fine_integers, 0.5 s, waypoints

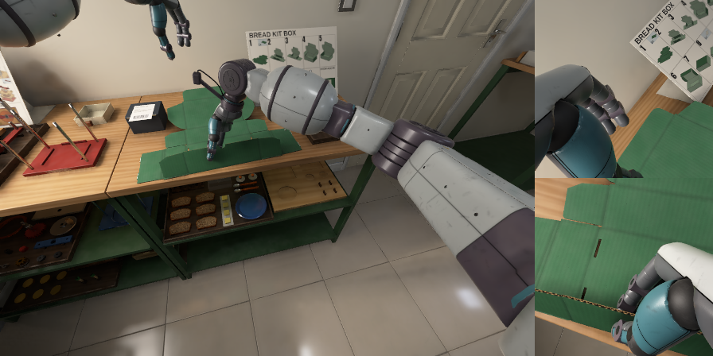R 762 42 891, -57 41 -72, 80 5 -60, 0, tips 23 50 152, 29 67 153, 6 70 154. L 993 83 1143, 15 -7 -99, -86 48 -17, 61, tips 21 -17 153, 30 -99 155, 6 -99 155. Base. Camera 233 -19 1319, 67 -16 -73, -23 -97 0
76241,4158,89075,-17575,-16076,1988,0,2349,5017,15158,2950,6740,15334,601,6976,15376,99316,8288,114271,-15402,26248,-2140,6137,2084,-1702,15334,3005,-9864,15453,584,-9895,15457,0,0,0

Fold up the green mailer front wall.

76531,4181,88692,-17602,-16036,2078,3,2751,7412,14127,2919,5441,14790,667,6459,15091,99377,8307,114214,-15405,26257,-2145,6136,2097,-1671,15333,3000,-9811,15453,590,-9825,15451,19,27,2
